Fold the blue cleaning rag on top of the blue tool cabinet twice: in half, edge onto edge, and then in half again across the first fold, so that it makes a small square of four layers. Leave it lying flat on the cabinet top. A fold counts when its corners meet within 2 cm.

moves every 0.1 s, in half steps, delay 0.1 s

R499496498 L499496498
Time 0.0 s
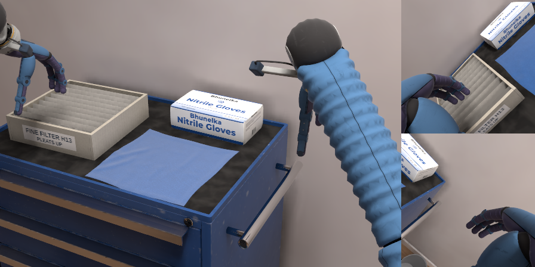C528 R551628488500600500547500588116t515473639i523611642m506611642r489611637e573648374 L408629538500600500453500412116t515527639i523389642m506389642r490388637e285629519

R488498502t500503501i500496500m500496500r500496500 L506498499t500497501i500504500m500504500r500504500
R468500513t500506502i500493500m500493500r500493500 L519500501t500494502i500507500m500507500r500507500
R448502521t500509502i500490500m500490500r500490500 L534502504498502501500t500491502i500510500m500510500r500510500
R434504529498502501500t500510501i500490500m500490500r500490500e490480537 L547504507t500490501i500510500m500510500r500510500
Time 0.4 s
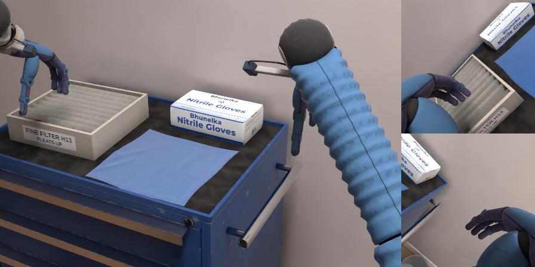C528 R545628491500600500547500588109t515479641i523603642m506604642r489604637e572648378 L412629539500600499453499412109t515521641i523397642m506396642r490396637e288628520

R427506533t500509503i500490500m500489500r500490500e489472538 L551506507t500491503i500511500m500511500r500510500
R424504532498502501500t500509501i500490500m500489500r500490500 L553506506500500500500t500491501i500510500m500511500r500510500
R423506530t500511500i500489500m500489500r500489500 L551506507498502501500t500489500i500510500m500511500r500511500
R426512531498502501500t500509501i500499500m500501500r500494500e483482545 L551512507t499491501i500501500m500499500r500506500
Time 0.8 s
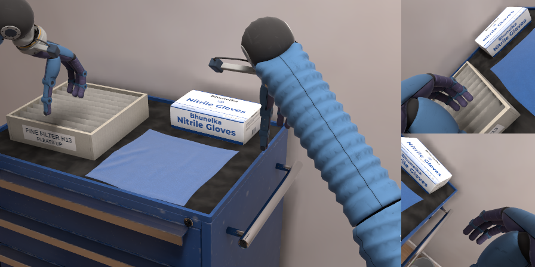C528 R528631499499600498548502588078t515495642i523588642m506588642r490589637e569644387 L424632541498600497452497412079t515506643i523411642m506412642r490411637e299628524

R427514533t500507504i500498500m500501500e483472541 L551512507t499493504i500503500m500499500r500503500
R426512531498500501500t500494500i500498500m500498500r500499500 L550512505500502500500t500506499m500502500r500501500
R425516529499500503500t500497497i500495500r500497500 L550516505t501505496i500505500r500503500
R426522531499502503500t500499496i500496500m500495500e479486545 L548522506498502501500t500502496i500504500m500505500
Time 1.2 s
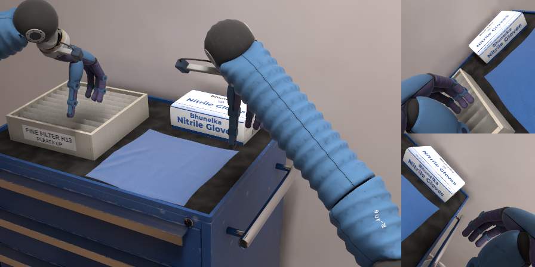C528 R515634505498600497549504587081t515491643i523586642m506588642r490587637e566640396 L434635542498600497451497413082t515510644i523413642m506412642r490413637e309629527

R434524529498502501500m500496500e480476535 L544522506t500496498m500504500e541508512
R443522524t500503500 L538520503e533506507
R452518517t500504501m500499500 L528514501500500500500t500496500m500501500
R465516512t500504501 L521514500t500496501
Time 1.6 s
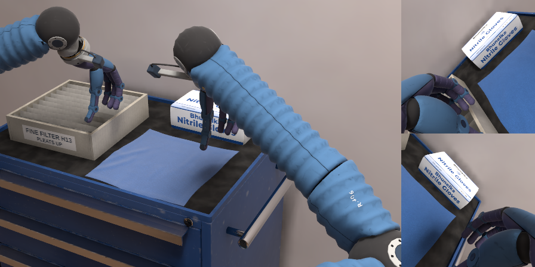C528 R502640511498600496549505587073t515496642i523584642m506584642r490585637e562637404 L443640544497600496451495413073t515504642i523416642m506416642r490415637e316629528

R480510506t500507502i500495500m500498500 L512506501t500498501i500502500m500501500
Rt500517504i499489499m500494499 L504500498t500487503i500508499m500504499
Rt500499500i500501500m500500499 Lt500499500i500499500m501500500
Rt500495498m500502500 Li500497500m500499500
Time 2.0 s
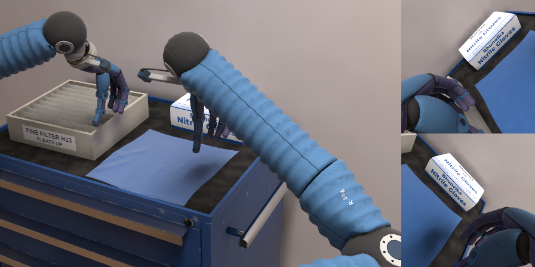C528 R500641512498600496549505587056t515507645i522577642m506580641r490585637e561637405 L444641544497600496451495413062t515496644i523421642m506418642r490415637e317630528

hold
hold
Rm500501500 Lm500499500
R501494497
R500492496 L498494496
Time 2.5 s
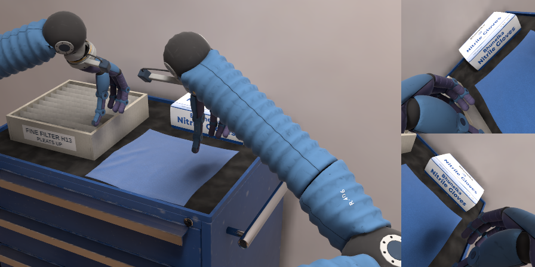C528 R500641512498600496549505587070t515499642i523584642m506584642r490585637e561637405 L444641544497600496451495413071t515501643i523416642m506416642r490415637e317630528

hold
hold
R499498498 L501496497
hold
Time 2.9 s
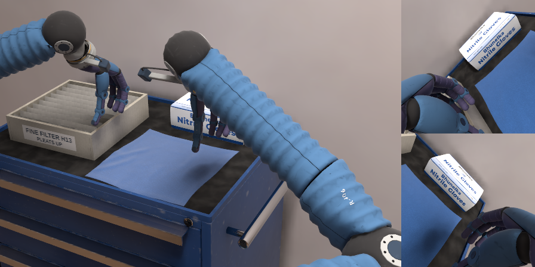C528 R500641511498600496549505587070t515499642i523584642m506584642r490585637e561637405 L444641544497600496451495413071t515501643i523416642m506416642r490415637e317630528

R498500501t500502500i500498500m500498500r500498500 L502498499t500498500i500502500m500502500r500502500
R498508513498502501500t500506501i500494500m500495500r500494500 L512508505t500495501i500506500m500505500r500506500
R498522526t500508501i500491500m500491500r500491500 L524522510t500492501i500509500m500509500r500509500
R497540536t500510501i500490500m500490500r500490500 L534540516t500490501i500510500m500510500r500510500
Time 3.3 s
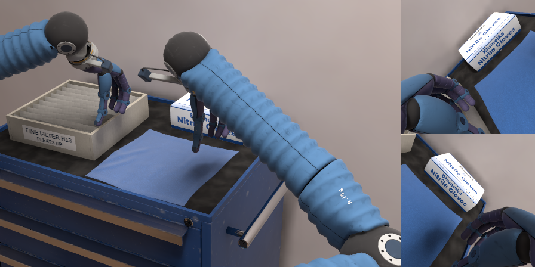C528 R500643514497600495550506586059t515504643i523578642m506579642r490579637e560638407 L446643545497600496451495413060t515497643i523422642m506421642r490421637e319631529

R497550538t500511501i500490500m500489500r500490500 L536550517t500489501i500510500m500511500r500510500
R496556531t500505500i500495500m500495500r500495500 L530556513499502498500t500496501i500502500m500501500r500505500
R497558524t499505500i500495500m500495500r500495500 L523558508t500484502i499508499m500504499r500505500e511530503
R497558515t500504501m500499500 L515558503t500498500i500502500m500502500r500502500
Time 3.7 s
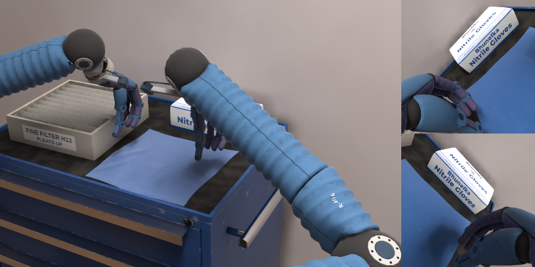C528 R499657522497600495550506586038t515515644i523568642m506568642r490569637e559644410 L453657549498600495450494414035t515481646i522433642m506430642r490431637e323637530

R498548508t500511501i499494498m500497499 L510548502t500496500i500503500m500502500r500502500
R498538501t500501500i500499500m501500500 L504538500t501485500i500509498m500506499r500501500
R500524500t500497499i500501500m500499500 L502526499t500502499i500500501m500502500
R499510498 L499510498i500498501
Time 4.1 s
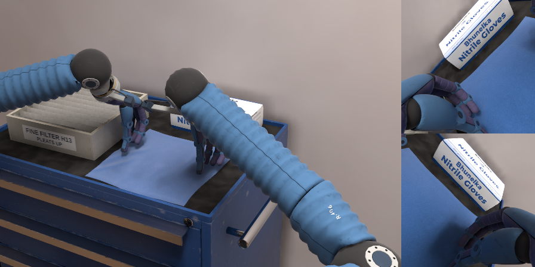C528 R499665523497600495550506586033t515518645i523566642m506568642r490568637e559648410 L454664549498600495450495414022t516474646i523438641m506435641r490432637e323641530

R499502498
Lt500503500
hold
hold
R499500498 L499502498
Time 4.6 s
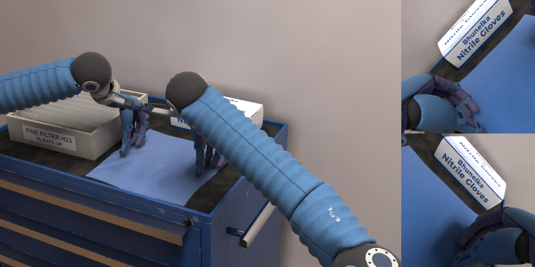C528 R499665523497600495550506586035t515517644i523567642m506567642r490568637e559648409 L454665549498600495450495414036t515484645i523433642m506433642r490432637e323642530

R500506496 L497506499
R500510496 L497510499
R499508498 L499506498
R499508498 L498506496
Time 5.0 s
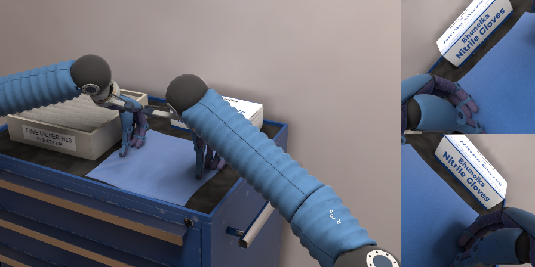C528 R499667523497600495550505586034t515517644i523566642m506567642r490568637e559649409 L454667549498600495450495414036t515484645i523434642m506433642r490432637e322643530

R499506498t499498500m500500501 L499506498
Ri501501501
Li501499501
Rm500501501
Li501498501m500499501
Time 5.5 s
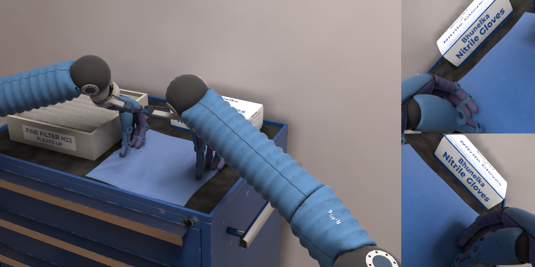C528 R499667523498600496550505586035t515516644i523566642m506566642r490568637e559649409 L454667549498600496450495414036t515484644i523434642m506433642r490432637e322643530

Ri500502501
Rt500502500i500499501m500499501r500498500 Lt500498500i500501501m500501501r500502500
R499504498t500505500i500496500m500496500r500495500 Lt500495500i500504500m500505500r500505500
R499504498498500501500m500495500r500495500
Rt500505500i500496500m500495500r500495500 L500504496t500495500i500504500m500505500r500505500
R499502498t500505500i500496500m500496500r500495500 L499502498t500495500i500504500m500504500r500505500
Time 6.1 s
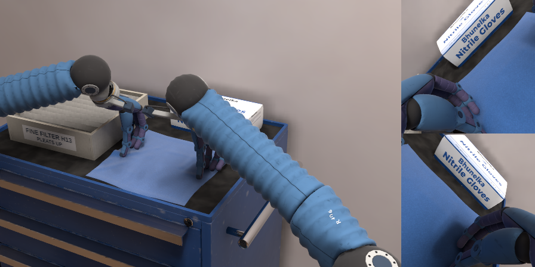C528 R499667523497600495550506586026t514519644i523561642m506560642r490562637e559649409 L454667549498600495450495414027t515481644i523440642m506440642r490438637e322643530

Rt500505500m500496501r500495500 Lt500495500m500504500r500505500
R499504498t500505500i500496501m500496501r500495500 Lt500495500i500504500m500504500r500505500
Rt500505500m500495500r500495500 Lt500495500i500504501m500504501r500505500
Rt501505500i500496501m500495500r500495500 L499504498t500495500i500504501m500504501r500505500
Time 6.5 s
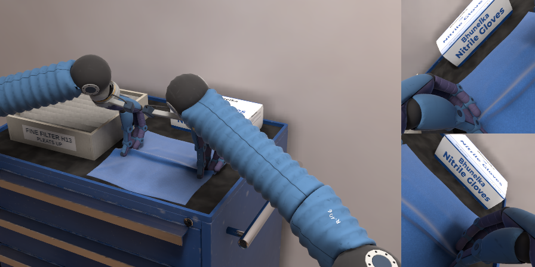C528 R499667523497600495550506586016t514523644i523555642m506554642r490555638e559649409 L454667549498600495450495414017t515477644i523445642m506445642r490445637e322643530

R501504497t501505500i500495500m500495500r500495500 Lt500495500i500505500m500505500r500505500
Rt501505500i500495500m500495500r500495500 Lt500495500i500505500m500505500r500505500
Rt500505500i500495500m500495500r500495500 Lt500495500i500505500m500505500r500505500
Rt500505500i500495500m500495500r500495500 Lt500495500i500505500m500505500r500505500
